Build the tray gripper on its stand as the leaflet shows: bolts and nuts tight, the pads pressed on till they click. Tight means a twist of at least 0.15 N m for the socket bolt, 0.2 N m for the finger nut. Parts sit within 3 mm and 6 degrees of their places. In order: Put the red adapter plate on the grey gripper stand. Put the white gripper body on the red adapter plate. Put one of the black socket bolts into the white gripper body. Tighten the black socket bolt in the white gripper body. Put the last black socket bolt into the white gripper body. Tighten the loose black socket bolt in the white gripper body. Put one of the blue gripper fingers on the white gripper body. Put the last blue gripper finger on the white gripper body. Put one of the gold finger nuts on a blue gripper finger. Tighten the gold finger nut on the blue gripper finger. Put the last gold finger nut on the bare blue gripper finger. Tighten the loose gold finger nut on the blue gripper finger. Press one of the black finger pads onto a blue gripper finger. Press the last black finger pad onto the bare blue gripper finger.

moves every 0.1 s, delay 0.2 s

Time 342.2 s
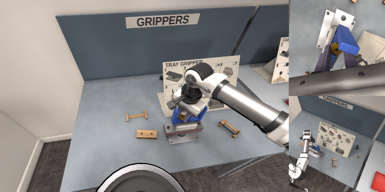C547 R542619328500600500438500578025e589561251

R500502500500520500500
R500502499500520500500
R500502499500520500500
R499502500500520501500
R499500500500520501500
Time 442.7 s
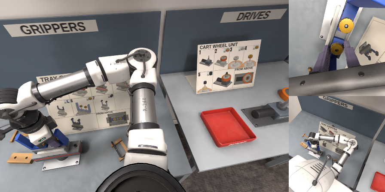C547 R416621302500600500419499559030e500559336

hold
hold
hold
R500500500500501500500
R500500500500513500500
R500500500500528500500
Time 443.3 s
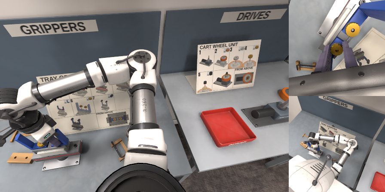C547 R416621303500600500416500555025e500559336

R500500500500536500500
R500500500500538500500
R500500500500538500500
R500500500500538500500
R500501500500538500500e501495499
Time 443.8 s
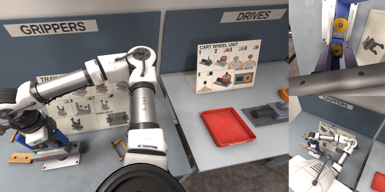C547 R416621303500600500463500593025e500555336

R501501500500537500500
R500501500500537500500
R500501500500538500500
R500501500500538500500
R501501500500537500505
